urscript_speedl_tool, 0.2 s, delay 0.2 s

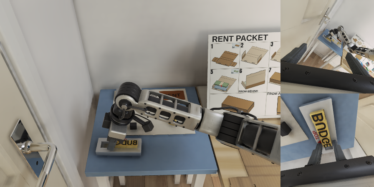R -115 611 465, -32 95 2, -5 1 -100, 31. L -99 340 -102, -13 29 95, 90 -37 23, 110. Camera 648, -3 66 75, 100 4 0

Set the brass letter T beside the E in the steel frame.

speedl(in_tool([0.000, -0.008, -0.075, -0.09, 0.10, -0.25]), a=5) # right
rq_move(183) # right
speedl(in_tool([0.000, 0.000, 0.000, 0.00, 0.00, 0.00]), a=5) # left
rq_move(0) # left
